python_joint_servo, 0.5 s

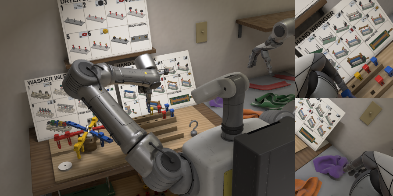R joints 154 118 -122 98 -82 85 -172, 460 -513 250, 0 0 -100, 100 0 0, 104, tips 9 -10 133, 25 112 135, 7 113 135, -11 113 131. L joints 125 52 -101 116 84 -56 79, 619 3 177, 1 0 -100, -96 29 -1, 4, tips 16 -35 134, 17 -63 135, 7 -48 71, -11 -45 62. Torso joints 539. Base. Camera -627 596 826, 82 -39 -42, -46 -89 -8
right.servo_j([2.696, 2.056, -2.135, 1.703, -1.428, 1.477, -3.006])
right.gripper.move(0.104)
right.move_thumb(0.009, -0.010, 0.133)
right.move_index(0.025, 0.112, 0.135)
right.move_middle(0.007, 0.113, 0.135)
right.move_ring(-0.011, 0.113, 0.131)
left.servo_j([2.179, 0.899, -1.770, 2.021, 1.460, -0.971, 1.380])
left.gripper.move(0.004)
left.move_thumb(0.016, -0.035, 0.134)
left.move_index(0.017, -0.063, 0.135)
left.move_middle(0.007, -0.048, 0.071)
left.move_ring(-0.011, -0.045, 0.062)
torso.move(0.539)
base.move(0.000, 0.000, 0.000)

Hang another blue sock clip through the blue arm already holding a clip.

right.servo_j([2.696, 2.056, -2.136, 1.701, -1.428, 1.476, -3.009])
left.servo_j([2.141, 1.243, -1.705, 2.188, 1.661, -0.855, 0.791])
left.gripper.move(0.000)
left.move_thumb(0.019, -0.065, 0.122)
left.move_index(0.023, -0.034, 0.122)
left.move_middle(0.007, -0.048, 0.068)
left.move_ring(-0.011, -0.046, 0.060)
